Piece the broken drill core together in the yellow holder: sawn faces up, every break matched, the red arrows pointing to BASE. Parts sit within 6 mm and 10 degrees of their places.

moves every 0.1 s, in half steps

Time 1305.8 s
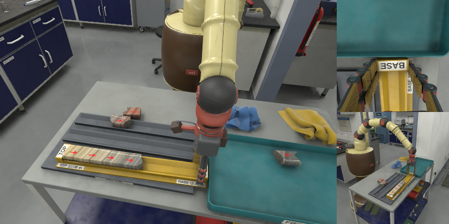C542 R528635337501600500487500401057e533499420

hold
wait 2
R492498504
R486498501500502500500
R480496499
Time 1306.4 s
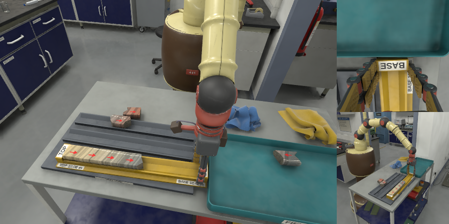C542 R528635338502600500487500401057e533499420

R473496498502504501500
R467496496
R470496499500504503500
R474498500
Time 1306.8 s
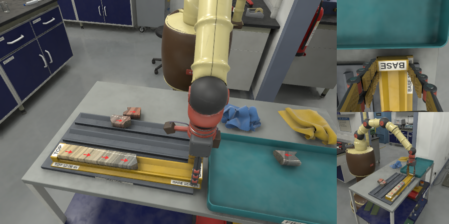C542 R523635337502600500485500401057e530500419

R476498501
R476498501500504503500
R474498500
R473500498
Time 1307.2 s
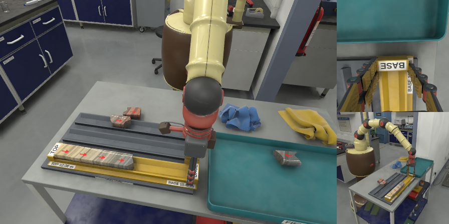C542 R520635336502600500484500401057e529501419

R474500500
R482500500
R487500503500502503500
hold
hold
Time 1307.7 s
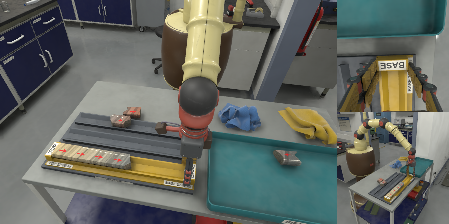C542 R519635336502600500484500401057e528502419

R486500501
R483500499
R481498498500500503500
R481498498
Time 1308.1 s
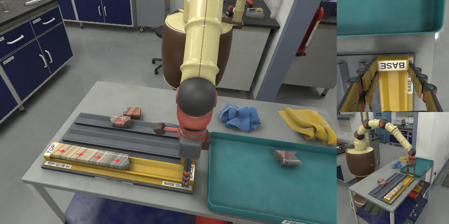C542 R517635335502600500483500401057e527502419

hold
hold
hold
R495498503500498503508
R499498504500498503515
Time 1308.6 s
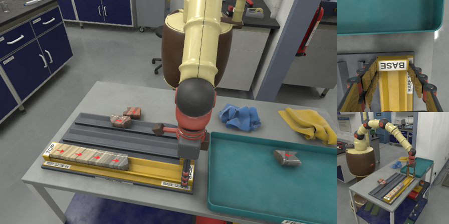C542 R517635335501600500483500401057e527502419

hold
R499498504
hold
hold
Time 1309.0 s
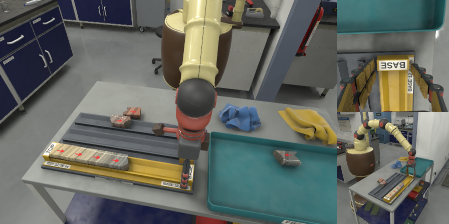C542 R517636335501600500484500401072e527502419

hold
hold
hold
R497476503
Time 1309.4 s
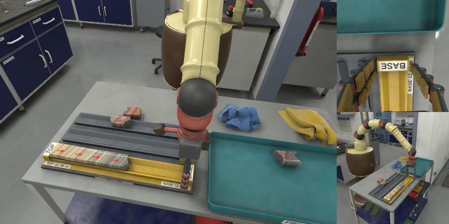C542 R517635335500600500484500401072e527502419

R497452503498502499500
R504426501498510499500
R518420507500520500500
R544434510500546500500
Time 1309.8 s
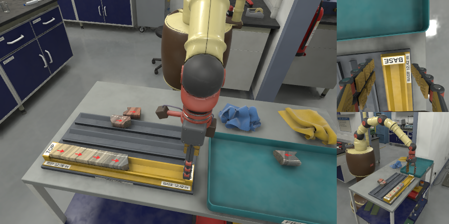C542 R519621336500600499473499404072e529493422

R570462516501572498491
R584484517503586500500
R587492517503590500500
R589498518500590500500
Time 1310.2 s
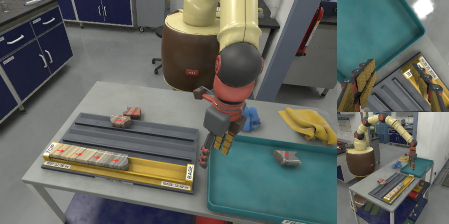C542 R537618339500600500422500437066e537488425

R586502521498590499500
R584500520500590497500
R584498517500590497500
R585498516501590498500
